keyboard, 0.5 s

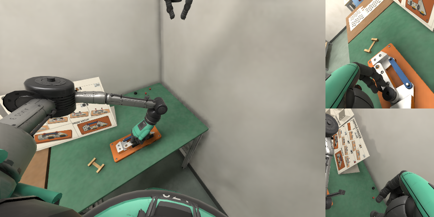R 42 36 404, 0 100 0, -91 0 42, 8, tips 15 31 125, 15 63 125, 6 43 74, -10 40 66, -21 39 59. L -111 514 279, 1 100 -1, 86 0 50, 37, tips 7 -21 124, 26 -75 126, 4 -72 125, -10 -41 66, -21 -39 60. Base. Camera 569, 0 72 69, 100 1 0

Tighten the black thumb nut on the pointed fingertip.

R> x1 L> d2 r10 s3 x16 thumb -11 -4 1 index 2 0 0 middle -1 3 0
